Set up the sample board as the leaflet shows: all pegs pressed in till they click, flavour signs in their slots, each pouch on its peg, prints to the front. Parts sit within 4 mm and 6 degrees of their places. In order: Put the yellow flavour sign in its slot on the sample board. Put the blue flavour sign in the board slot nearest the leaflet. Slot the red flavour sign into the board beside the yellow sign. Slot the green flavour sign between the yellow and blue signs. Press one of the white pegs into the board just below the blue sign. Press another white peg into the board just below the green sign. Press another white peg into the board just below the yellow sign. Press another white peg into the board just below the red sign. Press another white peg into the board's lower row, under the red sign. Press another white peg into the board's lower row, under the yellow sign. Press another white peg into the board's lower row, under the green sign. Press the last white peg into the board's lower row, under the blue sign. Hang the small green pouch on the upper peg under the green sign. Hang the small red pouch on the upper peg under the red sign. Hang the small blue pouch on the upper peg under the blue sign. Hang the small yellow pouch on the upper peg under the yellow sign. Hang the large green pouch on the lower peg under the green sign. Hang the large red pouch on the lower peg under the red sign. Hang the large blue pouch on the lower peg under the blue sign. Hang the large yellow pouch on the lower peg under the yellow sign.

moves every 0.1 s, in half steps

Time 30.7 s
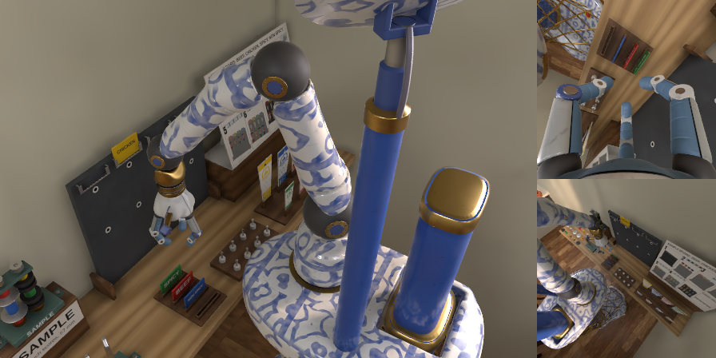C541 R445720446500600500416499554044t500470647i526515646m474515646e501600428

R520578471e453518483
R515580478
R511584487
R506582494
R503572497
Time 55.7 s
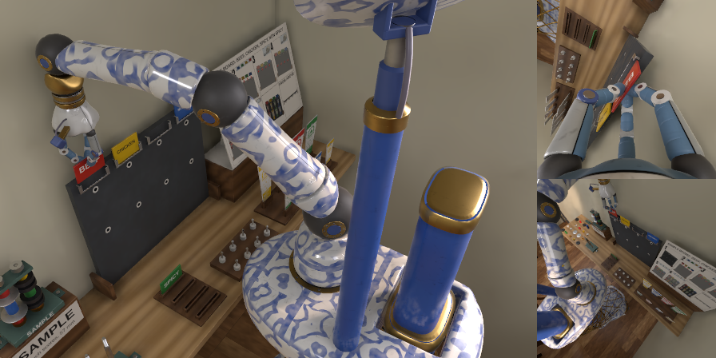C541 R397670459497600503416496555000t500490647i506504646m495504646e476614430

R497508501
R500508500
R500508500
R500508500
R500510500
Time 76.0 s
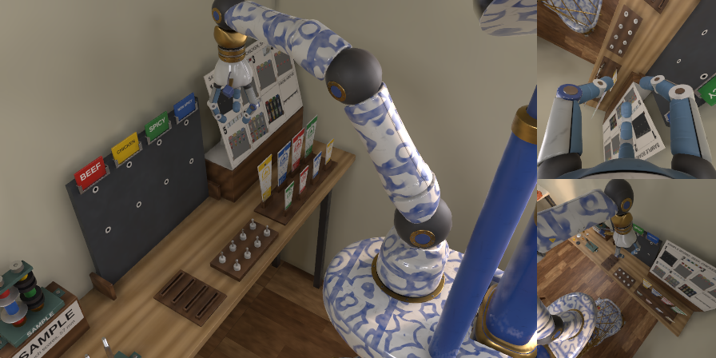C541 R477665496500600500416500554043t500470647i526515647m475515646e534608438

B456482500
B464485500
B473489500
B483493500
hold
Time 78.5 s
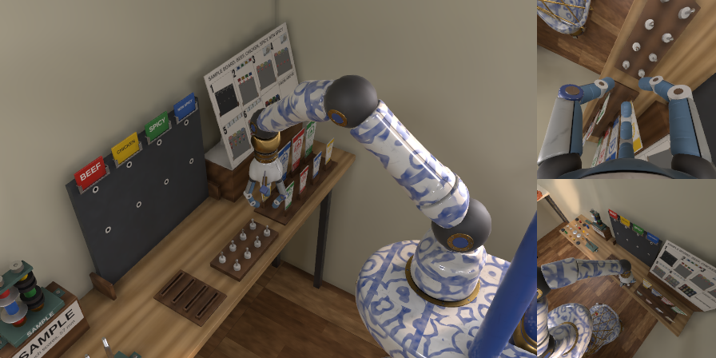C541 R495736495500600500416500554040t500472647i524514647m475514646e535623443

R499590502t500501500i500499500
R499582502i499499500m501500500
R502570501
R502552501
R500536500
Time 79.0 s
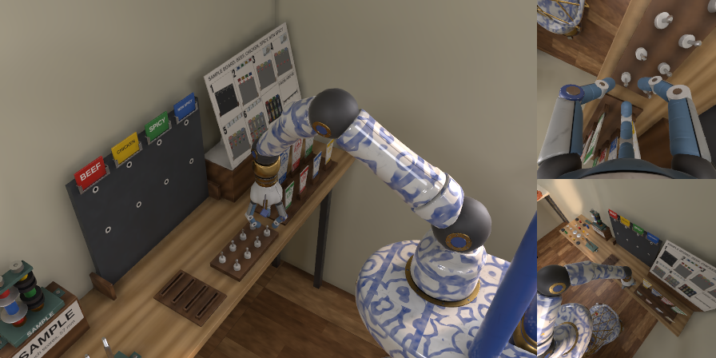C541 R495754495500600500416500554038t500473647i523513647m476514646e528634449

R500518500
hold
hold
hold
hold
R500504500
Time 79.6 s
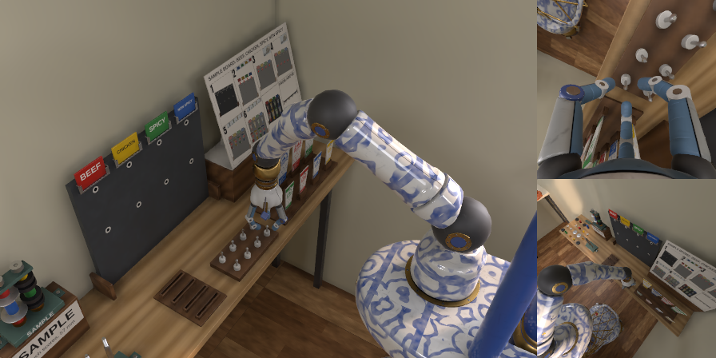C541 R495757496500600500416500554038t500473647i523513647m476514646e528635449

R500508500e493508496
R500512500
R498512499
R500510500
R500510500
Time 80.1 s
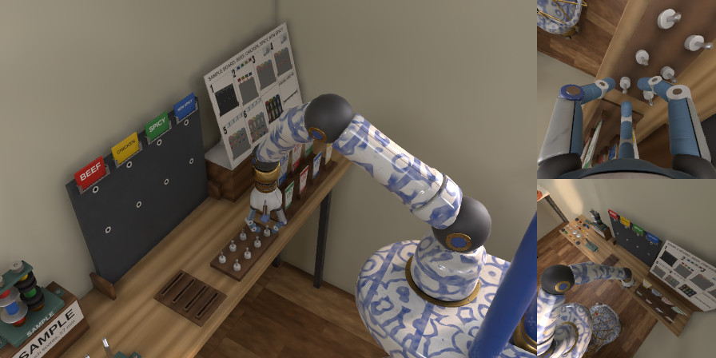C541 R495760495500600500416500554038t500473647i523513647m476514646e526637449

R501512498
R500512500
R500510500
R500510500
R502512501
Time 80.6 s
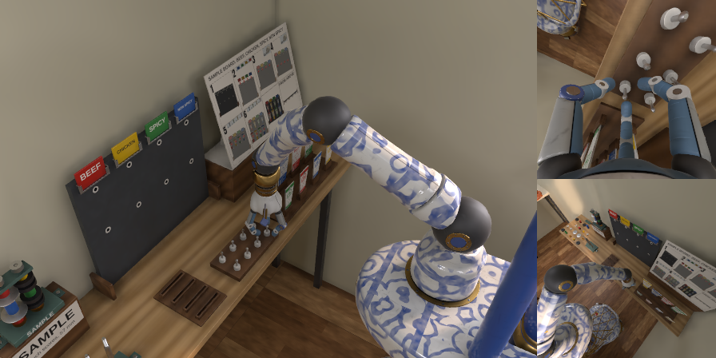C541 R495763495500600500416500554038t500473647i523513647m476514646e526639450

R502512501
R500512500
R498510499
R500510500
R500510500
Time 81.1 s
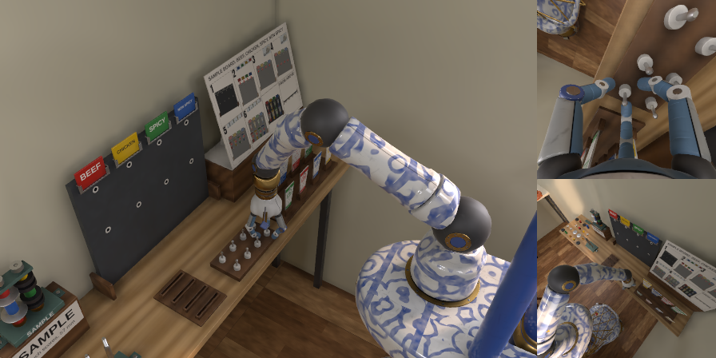C541 R495765495500600500416499554038t500473647i523513646m476514646e525641451

R500500500
hold
hold
Ri501501500
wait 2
R504498501t500502500i499499500m501499500
R506498502t500504499i496498499m504498499
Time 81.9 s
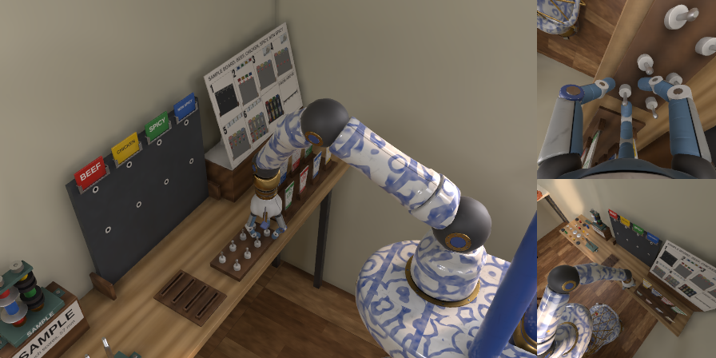C541 R495765495500600500416500554038t500473647i524514646m476514646e525641451

R504498501t500512495i485491494m515491494
Rt500521490i474485486m526485486
Rt500502501i500500501m500500501
Rt500494503i506504504m494503504
Rt500504499i494497498m506497498
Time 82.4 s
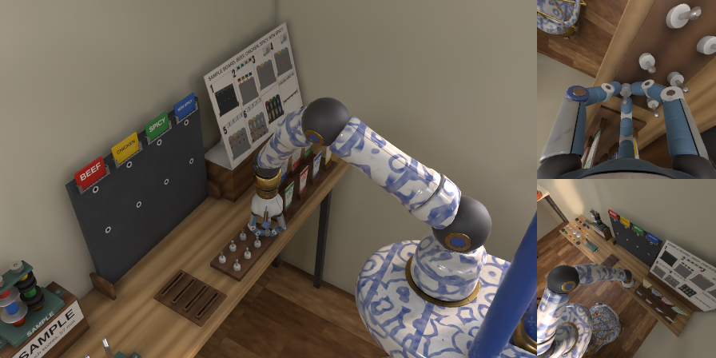C541 R495765496500600500416500554019t500482645i515509644m485509644e525640451

Rt500518491i477487486m523487486
Rt500524486i471483478m529483478
Rt500500501i499499500m501500500
Rt500509495i488493493m512494493
Rt500519490i478487484m523488484
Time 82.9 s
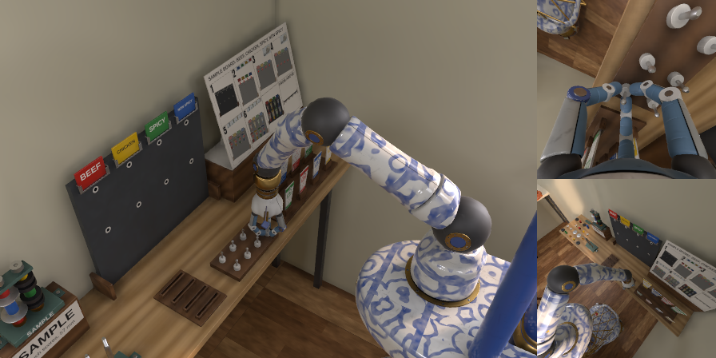C541 R495765496500600500416500554013t500484644i512507643m488506643e525640451

R500500500t500521488i475485481m526486481
Rm525486481
hold
Rm524487482
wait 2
Rt500510495i487492492m513493492
Rt500499500i499500500m501500500
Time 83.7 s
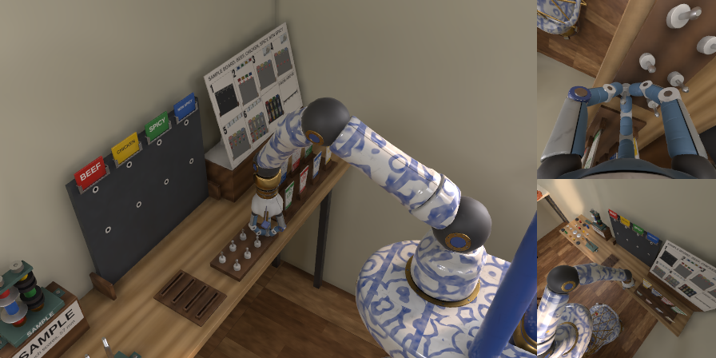C541 R495765496500600500416500554010t500485644i511507643m489506643e525640451

Ri501500500m499500500
Rt500499500i501501500m499501500
Rt500499500i501501500m499501500
Rt500498500i502501500m498501500
Rt500497500i502501499
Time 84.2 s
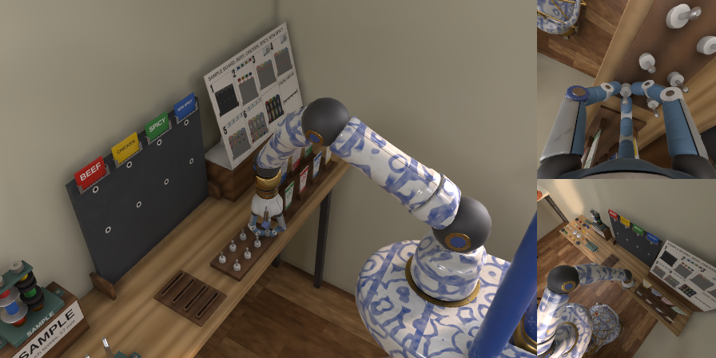C541 R495765496500600500416500554016t500482644i513508644m487508644e525640451

hold
Ri503501501m497502501
Rt500497501i505502502m495503501
Rt500496502i506503503m495503502
R500502500t500496502m495503502
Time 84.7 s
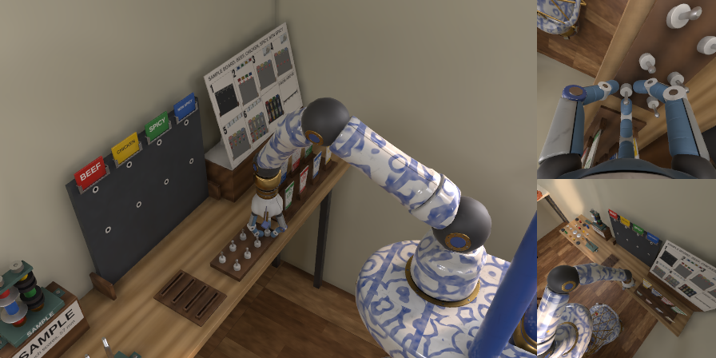C541 R495765496500600500416500554026t500478645i518510645m482510645e525640451

hold
Rt500498501i502501501
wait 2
Rt500505500i496498500m503498500
hold
Rt500506500m504498500
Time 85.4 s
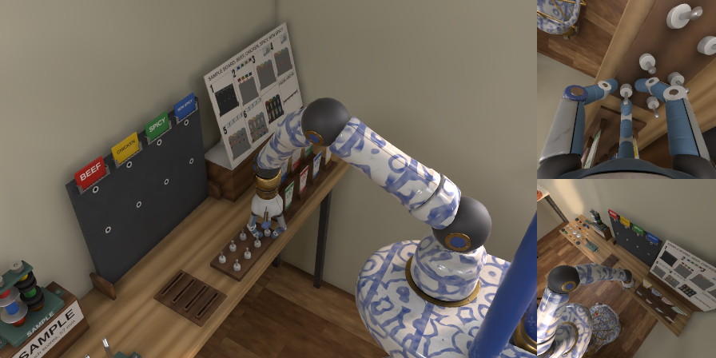C541 R495765496500600500416500554030t500477647i520511647m480511646e525641452

Rt500500499i496497500m504498500
Ri496498500m504498500
Ri496498500m504498500
Ri496498500m504498500
Ri496498500m504498500
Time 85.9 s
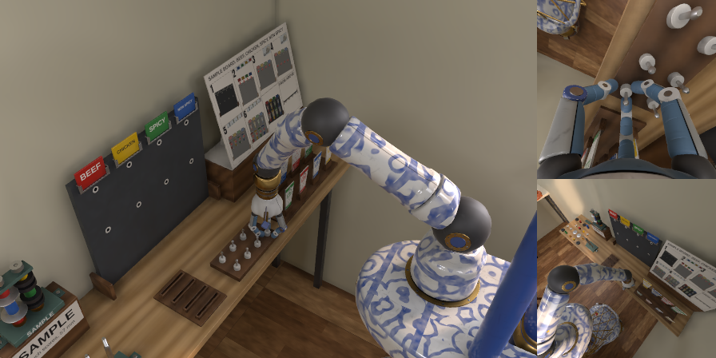C541 R495765496500600500416500554020t500477646i514508647m486508646e525641452

Rt500499500i496497500m504498500
Rt500500501i499499499m501500499
Rt500505498i493496496m506497496
Rt500510496i488493492m512493493
Rt500511495i485492491m514492492
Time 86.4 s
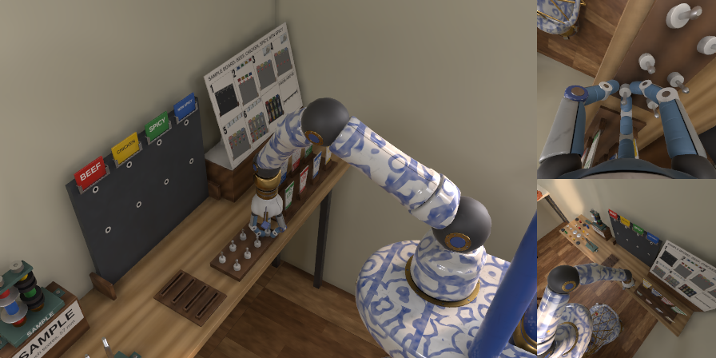C541 R495765496500600500416500554016t500480646i512507646m488507646e525641452

hold
hold
hold
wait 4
R500500500
R497500501
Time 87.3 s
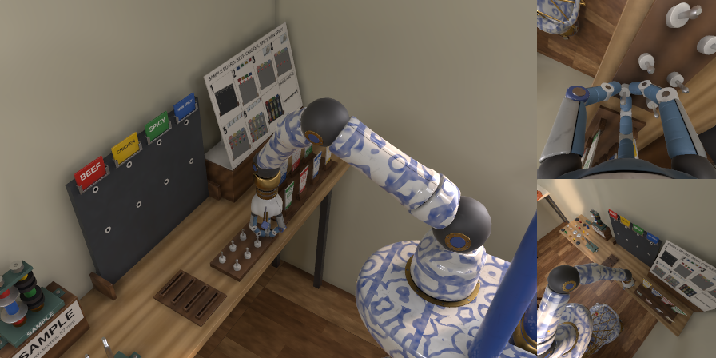C541 R495765496500600500416499554012t500483644i511506645m489506645e525641452

hold
R499498502m514494493
R500496500
R500494500
R500490500
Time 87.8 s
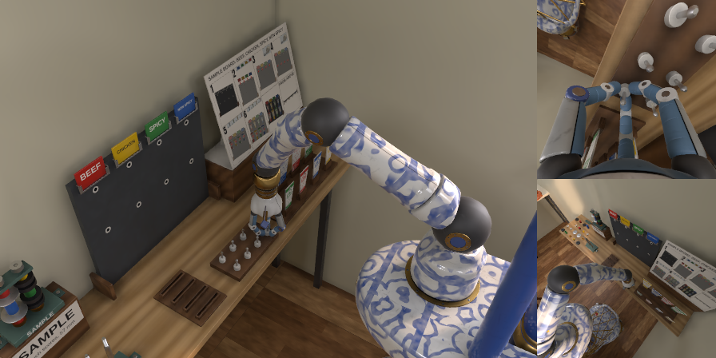C541 R495765496500600500416500554012t500482644i511505645m489505645e525641451

R500486500
R500482500
R500480500
R500480500
R500478500
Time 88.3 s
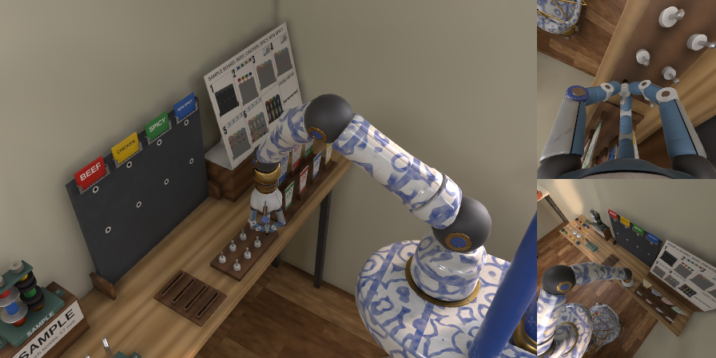C541 R495760496500600500416499554012t500482644i511505645m489505645e526638450

R500472500
R503472499
R503482499
hold
hold
Ri486494493m514495492
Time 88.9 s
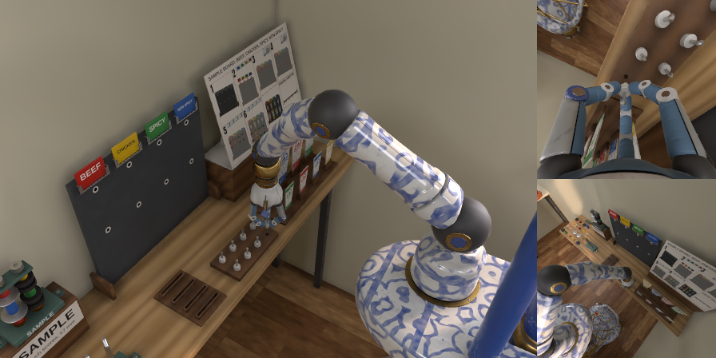C541 R495755496500600500416500554012t500482644i511505645m489505645e528634449

R500496500
R499486502
R499474502
R494464505504500508500
R487458507510500514500
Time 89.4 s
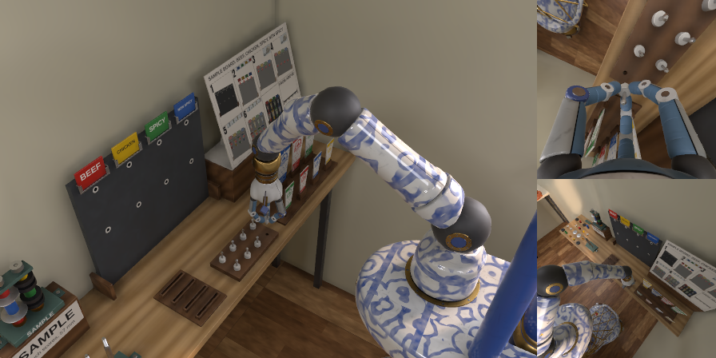C541 R494751496498600501416497554012t500483644i511505646m489506645e530631448

R480456510514500521500
R473456512517500526500
R472454514518500529500
R472454516520500529500
R472454516520500529500
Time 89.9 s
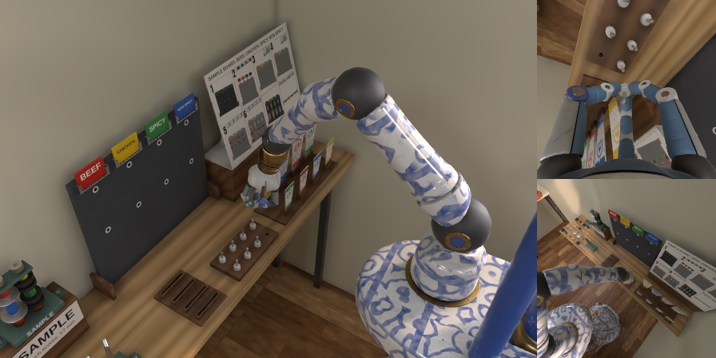C541 R487739500475595516420470552012t500482644i511505646m489506645e539620446

R472454516518500529500
R474454517518500529500
R474456515518500529500
R472456514518500529500
R472456516520500529500
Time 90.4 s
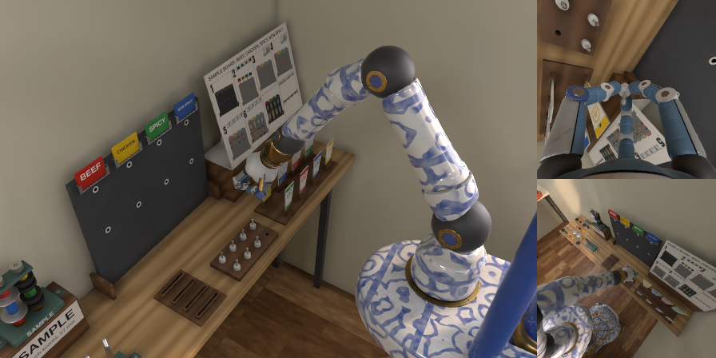C541 R480728504454584530430445545012t500482644i511505646m489506645e554614455

R472454516520500529500
R470452516520500531500
R470454516518500531500e550520560
R469456518518500531500
R471458518520498531500
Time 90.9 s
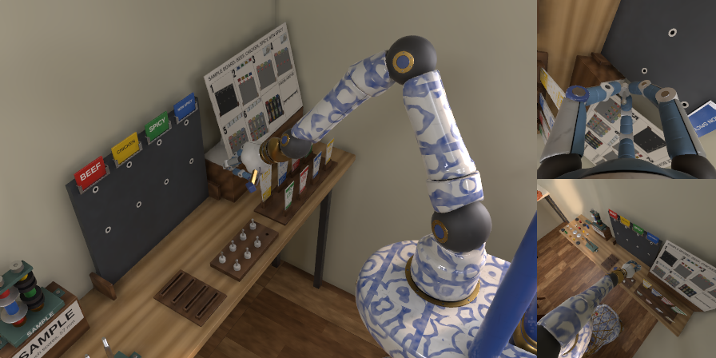C541 R471714509434560545450420533012t500482644i511505646m490506645e567617470

R470458516520498531500t500506498i485495492
R470458516520500531500
R470458516520500531500
R470460516520500529500
R470460516520498529500
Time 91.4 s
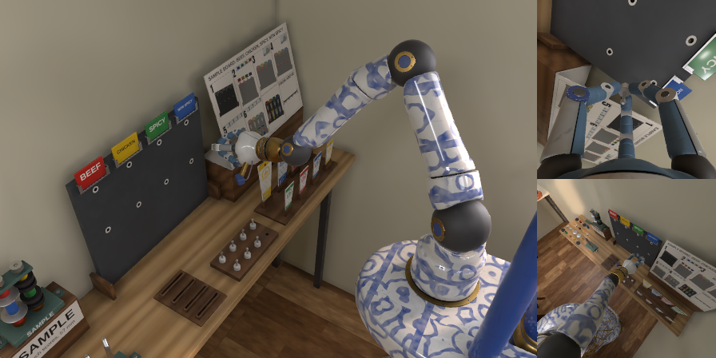C541 R463701514422532553473405517012t500482645i511506646m489506645e570623478

R468460515520498531500
R469464518518500529500e491544535
R466472521514500521500
R461484523510498516500
R462494522
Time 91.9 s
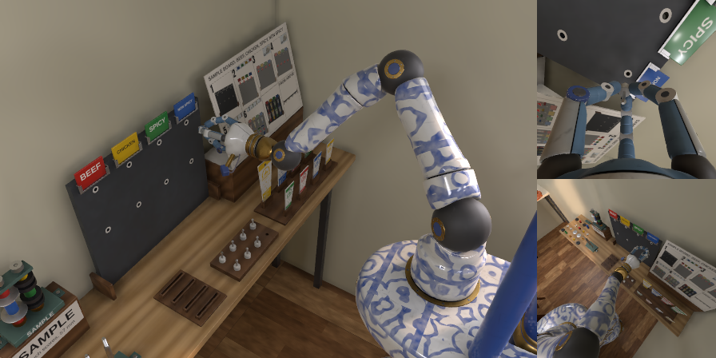C541 R454692519417507555494400504012t500482645i511506646m490506645e566633485

R469498518501500503500
R484500510
hold
hold
hold
R498500499i486493492m512494493
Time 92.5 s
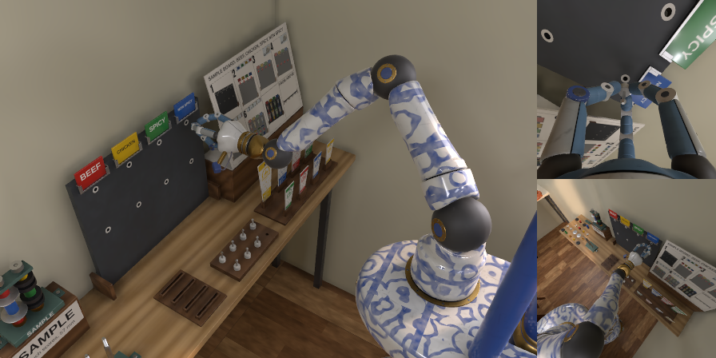C541 R450691522417506555495400503012t500482645i511506646m490506645e564635486

R495500503500498500500
R494500505500496500500
R494500506
R494500506500498500500
R492502504500496500500
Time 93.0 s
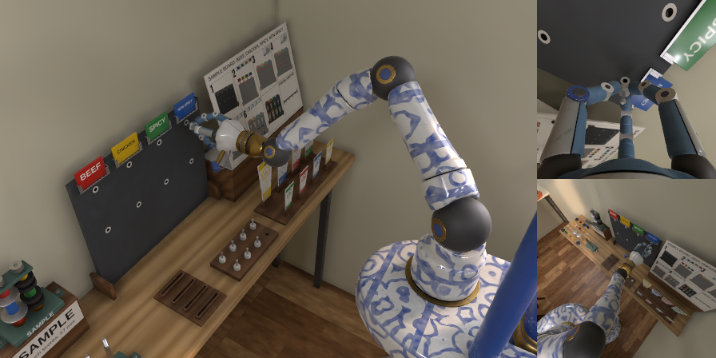C541 R448692523416506554495400503012t500482645i511505646m489506645e564636486

R494502505
R494500506500498500500
R492500506500498500500
R492500504
R492500504
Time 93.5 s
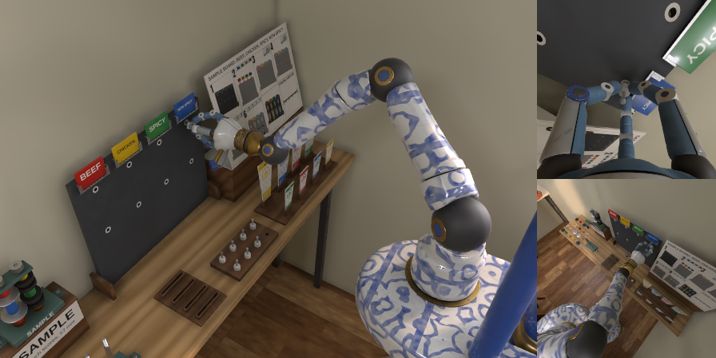C541 R446692524415506552495400503012t500482645i511505646m489506645e563638487

R492498504
R492498504
R492500506
R492502506
R490500505
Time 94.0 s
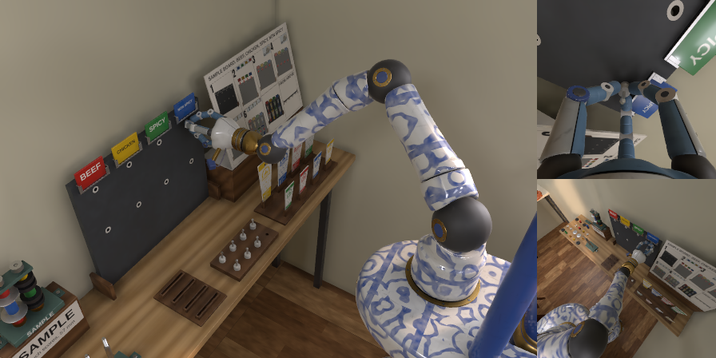C541 R445692525415506552495400503012t500482645i511505646m489506645e562639487

R490500505
R489500507
R489500507
R490500505
hold
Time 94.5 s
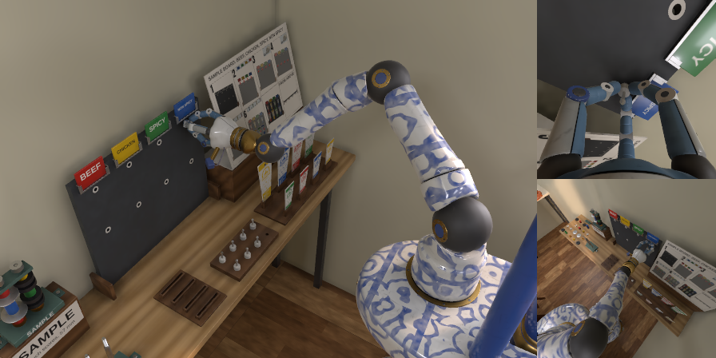C541 R444692526415506552495400503011t500482645i511505645m490505645e562639487

hold
Rt500507497i487494493m511494494
R490500505
hold
R489502507
R490502505
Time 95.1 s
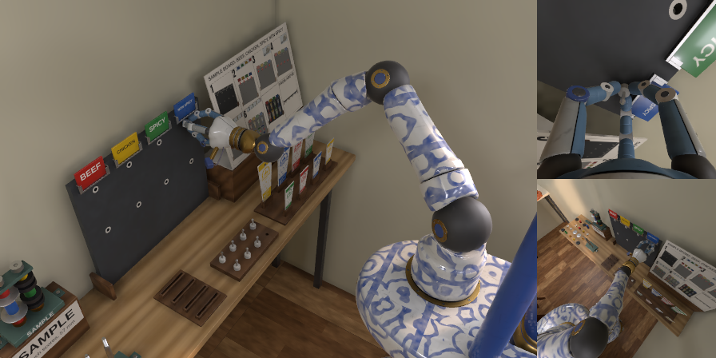C541 R443692526415506552495400503012t500482645i511505645m489505645e561639487

R490500505
hold
R489502507
hold
Rt500508496i489494493
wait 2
R492502504
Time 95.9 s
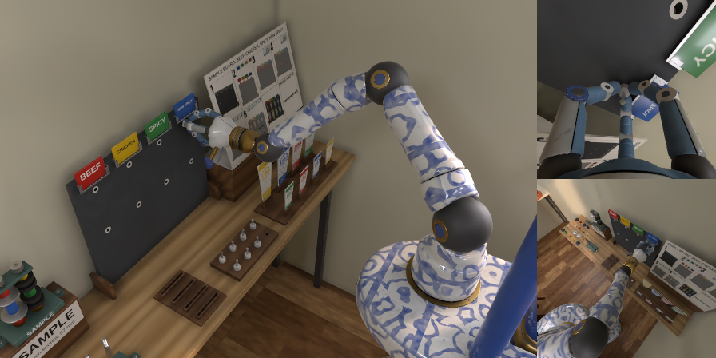C541 R443692526415506552495400503012t500482644i511505645m489505644e561640487

R496502501
R498500499
R501500498
R501500498
R503500497
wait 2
